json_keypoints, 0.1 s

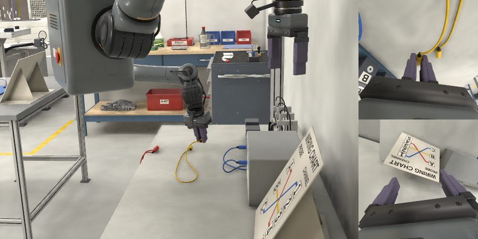R 389 -367 453, 0 0 -100, 0 100 0, 94. L 486 360 62, 28 25 -93, -66 75 1, 14. Base. Camera -266 -1352 643, 35 90 -26, 93 -37 -3
{"right": {"points": [389.0, -366.8, 573.2, 389.0, -423.8, 453.2, 389.0, -309.8, 453.2]}, "left": {"points": [452.7, 330.0, 173.0, 475.1, 372.8, 61.9, 497.3, 347.5, 61.7]}, "base": [0.0, 0.0, 0.000]}

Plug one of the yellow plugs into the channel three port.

{"right": {"points": [388.7, -366.8, 572.9, 388.7, -423.8, 452.9, 388.7, -309.8, 452.9]}, "left": {"points": [446.6, 318.0, 179.2, 477.9, 351.5, 67.8, 489.1, 334.6, 67.8]}, "base": [-0.1, 0.0, 0.000]}
